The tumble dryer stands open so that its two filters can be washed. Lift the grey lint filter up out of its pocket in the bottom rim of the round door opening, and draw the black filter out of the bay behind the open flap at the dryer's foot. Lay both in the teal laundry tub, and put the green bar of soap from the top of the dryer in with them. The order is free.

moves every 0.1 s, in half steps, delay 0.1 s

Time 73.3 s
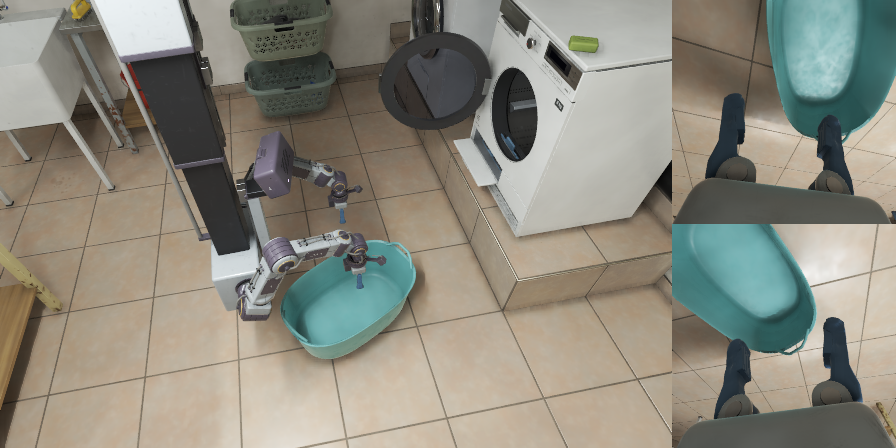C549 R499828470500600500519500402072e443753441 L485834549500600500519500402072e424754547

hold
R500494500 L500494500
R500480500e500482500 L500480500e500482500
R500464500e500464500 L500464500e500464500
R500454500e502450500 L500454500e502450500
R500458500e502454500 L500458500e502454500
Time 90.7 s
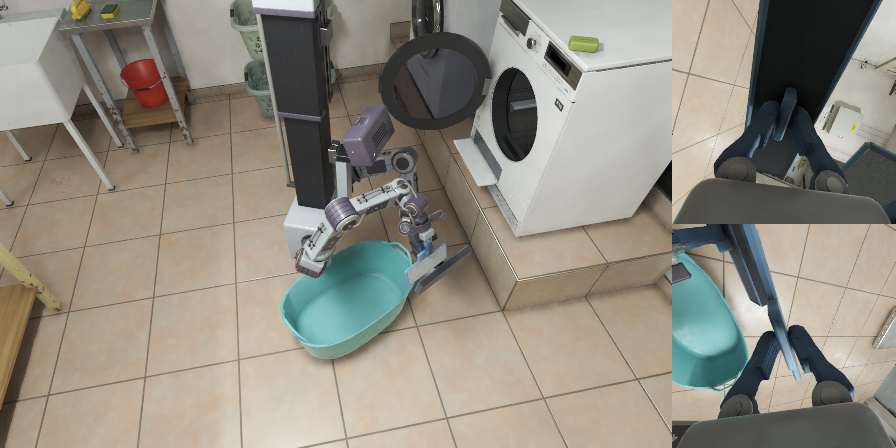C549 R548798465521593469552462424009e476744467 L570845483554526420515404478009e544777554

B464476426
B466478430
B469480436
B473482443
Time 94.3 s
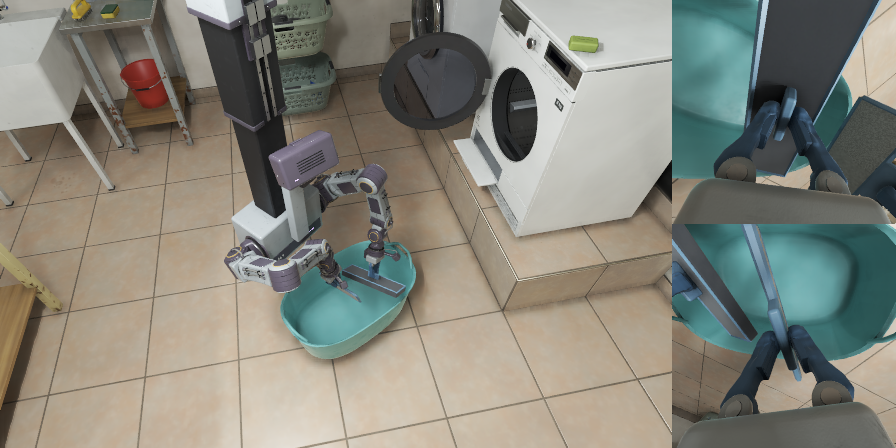C549 R479858484519598511437521425009e444771436 L516873502492592462441465428009e514762526

R496596565525534490500 L506542594541530484500
R501600558523530488500 L506546590541530484500
R506606550519520488500e541612512 L503554580541530484500
R512612543515512487500e531616509 L502566570539528485500
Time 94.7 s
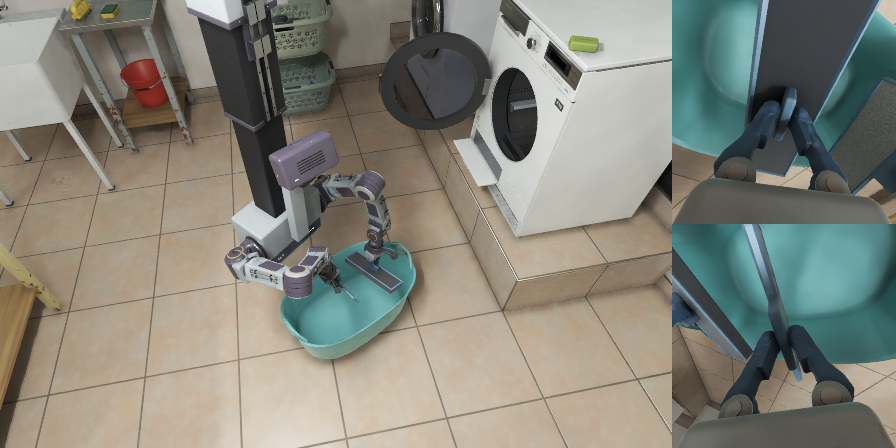C549 R479875496528594520426534442009e454788439 L517881518496599487426488434009e512767518

R517616537513504487500 L499580554529520489500
R521622530511502485500 L496594541517512492500
R524624526511500485500 L494610525508506497500
R528626522511500485500 L491622515
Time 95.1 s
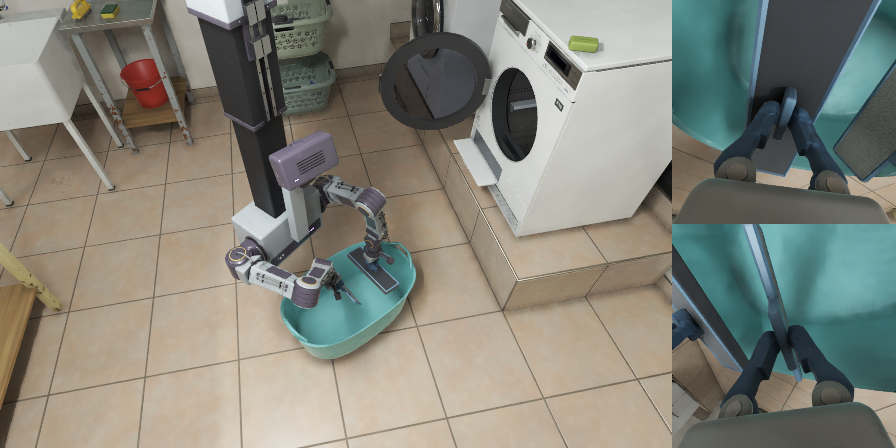C549 R481891501533591525427542446009e457801440 L517893525500600499420499440009e513776512

R528628520509500485500 L488634503
R528628518509500485500 L488640497
R528628518509500483500 L485644493
R528626518509498485500 L487642493
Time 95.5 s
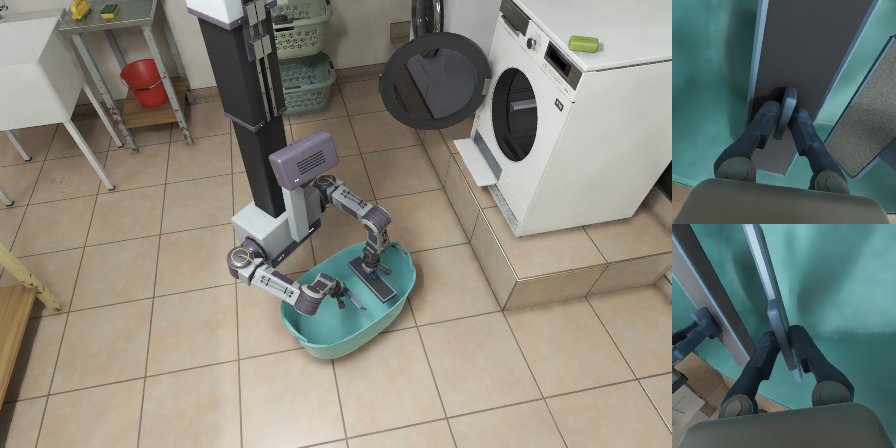C549 R486911504540587530430550449009e457819443 L515914526500600500420500441009e518797509

R519620512509498485500 L489630493
R508616505509498485500 L494618497
R502612500507498487500 L498608498
R496610496507500487500 L500602500
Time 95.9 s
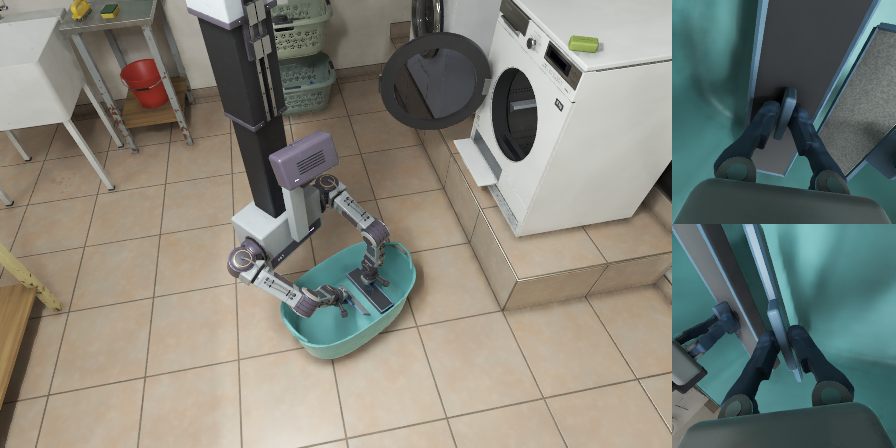C549 R489930506546582534434557452009e453835450 L514935525500600500420500441009e517818511

R487596491 L500594500
R479584486 L500584500
R472574480500498496500 L500566500
R472566478 L500548500
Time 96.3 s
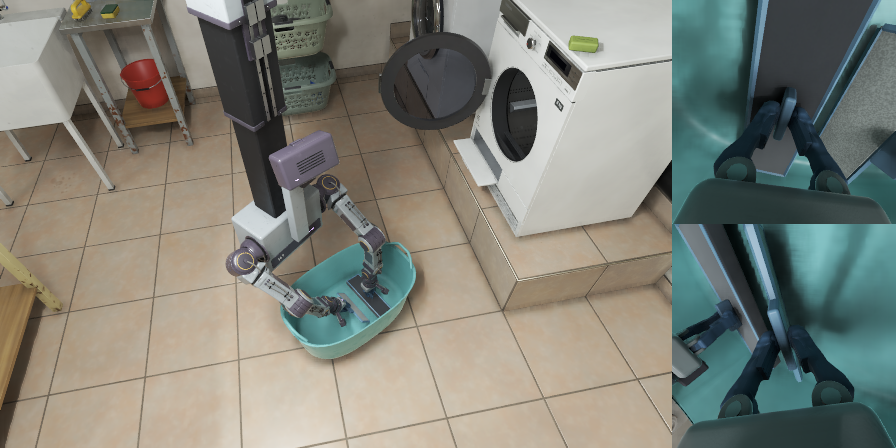C549 R487945505550579537436562454009e445848457 L514950525500600500420500441009e514833516

R478548482 L500528500
hold
hold
L500504500
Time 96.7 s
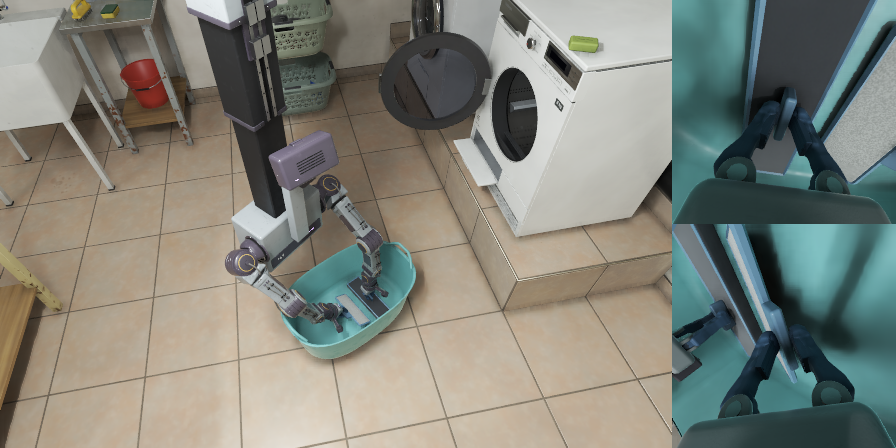C549 R484952503551577538438564454011e439855461 L514954525500600500420500440009e512838518

hold
hold
R500500500500500500500 L500500500
hold
hold
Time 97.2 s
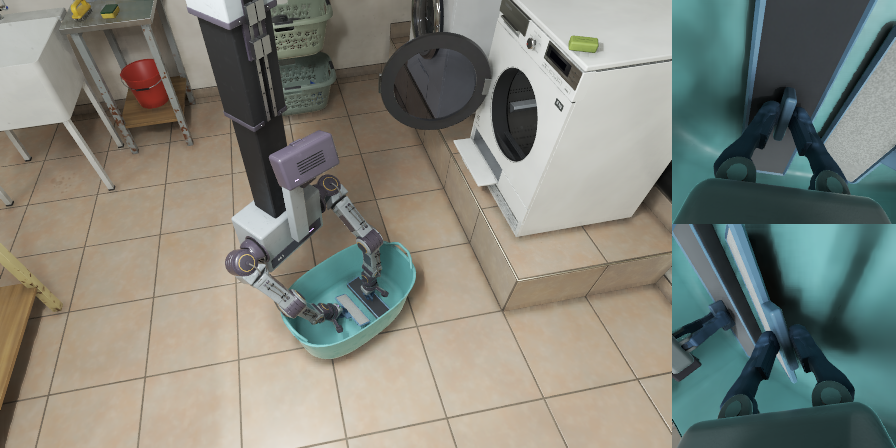C549 R484952503552577538438564455011e438855461 L514954525500600500420500440009e512838518

hold
R500500500500500500500
hold
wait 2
R500500500500500500521 L500500500500500500525
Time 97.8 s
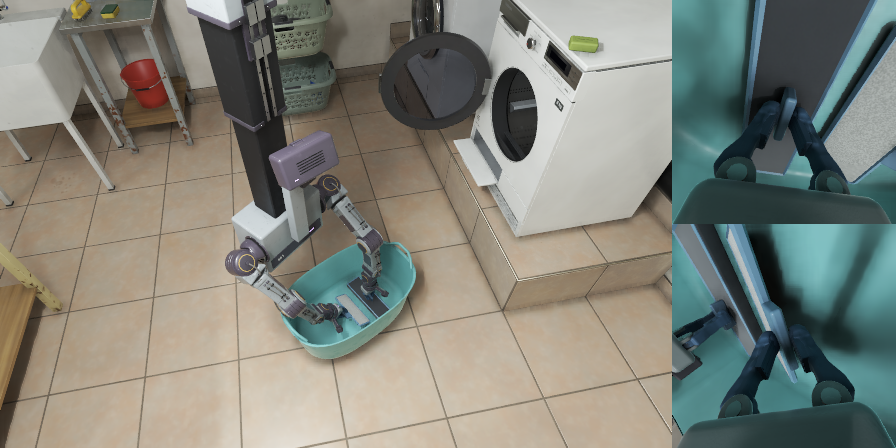C549 R484952503552576538438565455011e438855461 L514954525500600500420500440009e513838518

hold
hold
R500500500
hold
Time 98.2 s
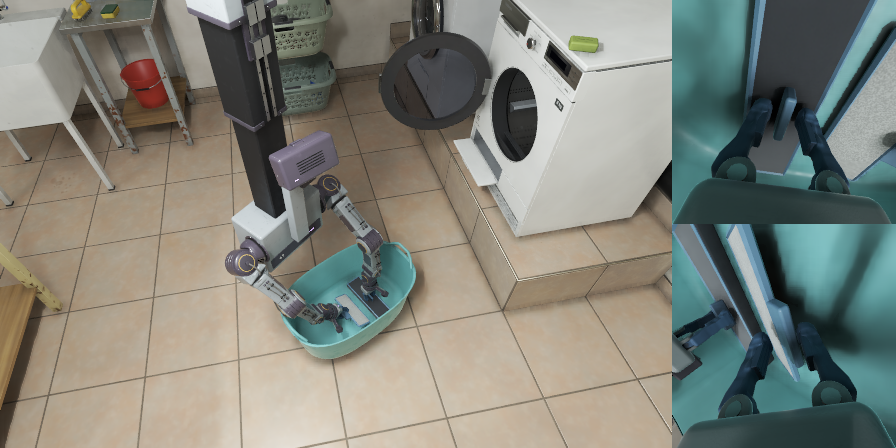C549 R484952503552576538438565455030e438855461 L514954525500600500420500440028e513838518

hold
hold
R489504491491500511500 L498488500
R470508477482498524500 L498472500
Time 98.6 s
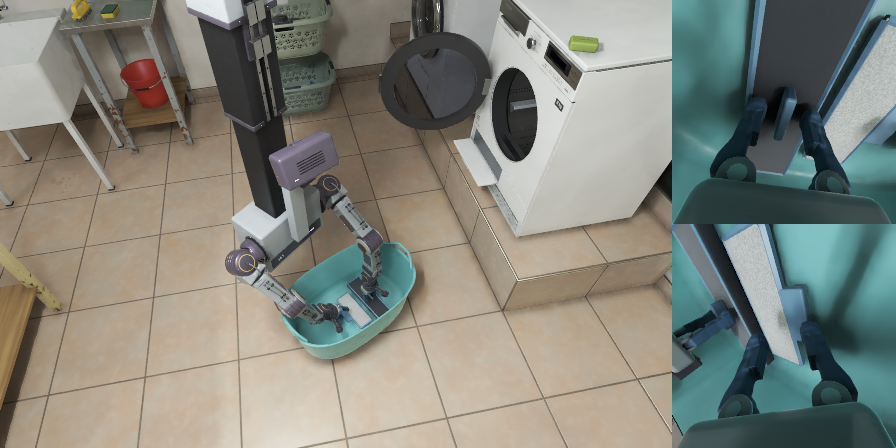C549 R484952503552576538438565455032e438855461 L514954525500600500420500440034e513838518

R455494464475498532500 L500440500
R446468457471498539500 L502408500
R450428460471498539500 L504380500
R463392471475498534500 L506362503
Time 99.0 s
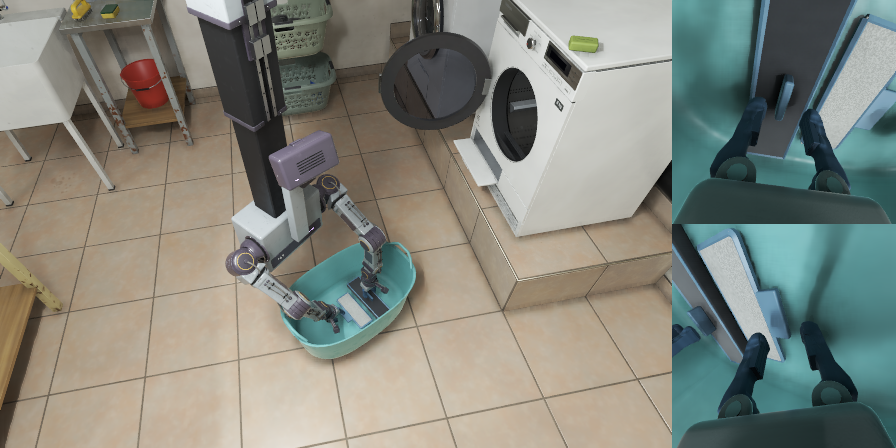C549 R476948497536589527428545447032e446846453 L514942525500600500420500441034e516827513

R476366482477498532500 L509352507
R485354489479498530500 L509346509
R487352491478498528500 L511346509
R487352491478498528540 L517348507500500502538
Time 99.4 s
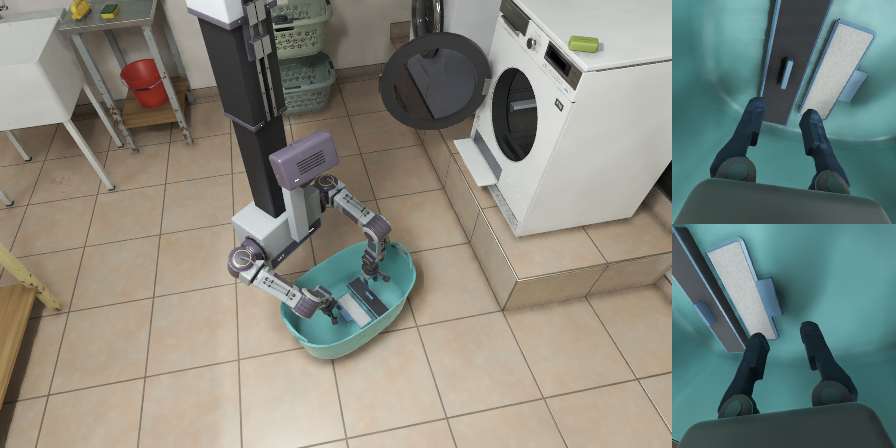C549 R473930495523596517423529443032e453832448 L515921526500600500420500441034e518810510

R487354485478500528500 L524350504500498500500
R486356477476500528500 L532354501498498498500
R483362465478498526500 L546356500494496495500
R482368451482496522500 L556360497491494493500
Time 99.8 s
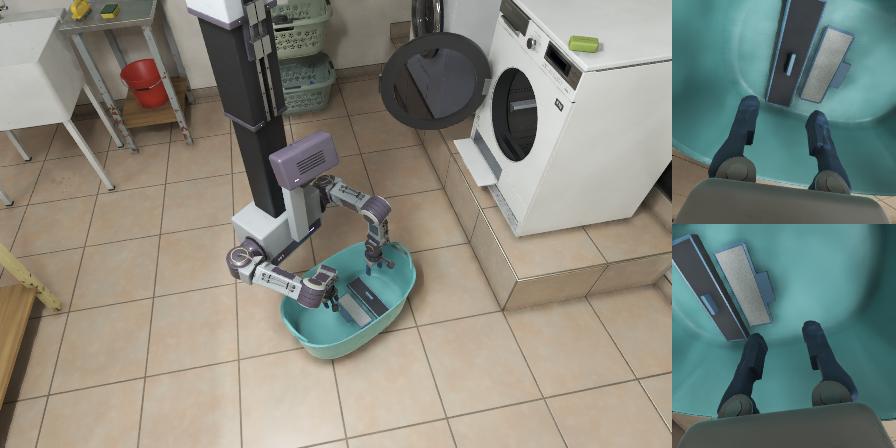C549 R471907492509599507420511440040e459814447 L519898526501600499420501440051e517786511

R479376438487494515500e480400458 L568364494489492489500
R477384424493492509500 L576368491487490489500e453384560
R476390410497492506500 L583368489487490487500
R475396400496490504500 L587370488485490487500
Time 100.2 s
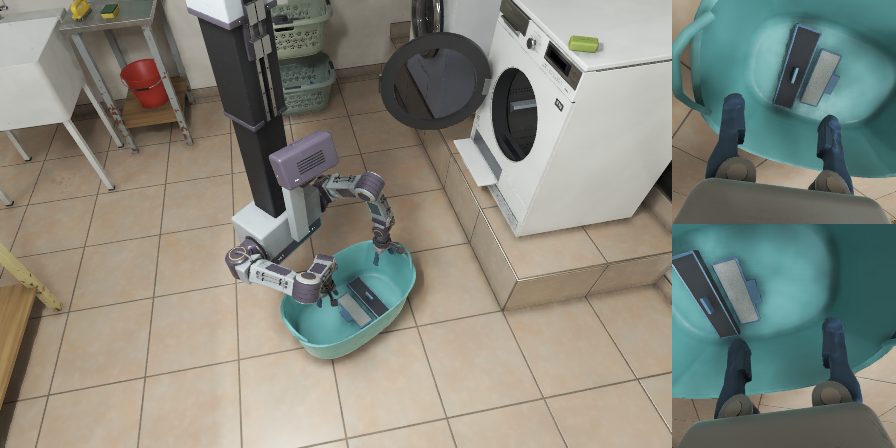C549 R468888483501600501422502437072e458798441 L529876525507600493423501437072e512765520

R473398394498490504500 L589368490487490487500
R473400392498488502500 L589368490487490487500
R472400390498490502500 L589368490487490487500
R472400388498490502500 L589368490487492485500
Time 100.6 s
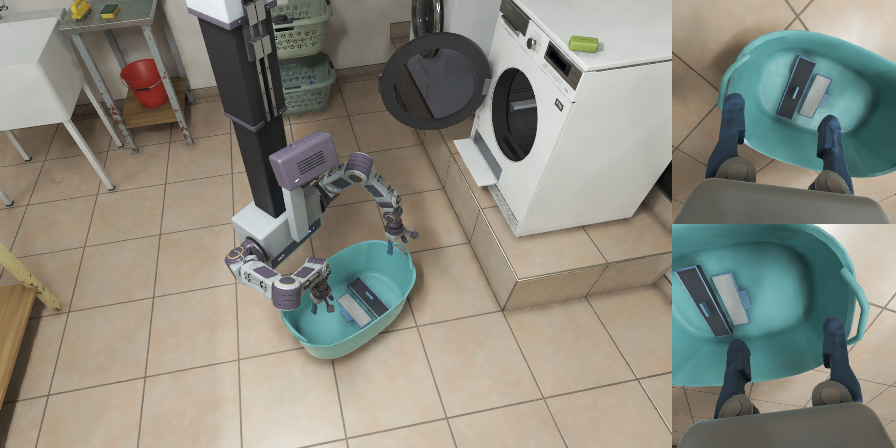C549 R464870464500600500426500433072e440780425 L545854523515598486426502432072e501750532

R472400388498490504500 L589368490487492485500
R472402390498488504500e374450461 L589368490487492485500
R472402390498488504500 L589366490487490487500
R472402390500490502500 L591366490487490487500
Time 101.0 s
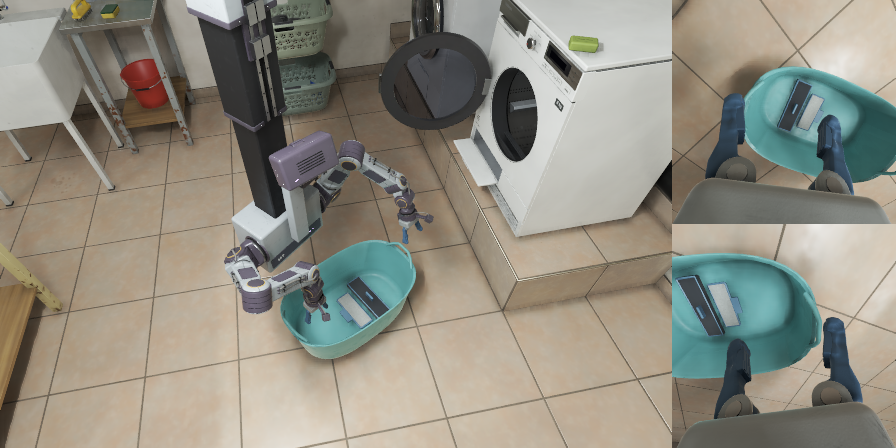C549 R460856449499600499430499429072e425772420 L557836522522595480429502430072e497745538

R472400390498490502500e394454503 L591366490487490487500
R470400390498490502500e408446522 L591366490487490485500
R476418412498492502500e434448530 L590366492487490485500
R485448443500494502500 L590366492485490485500
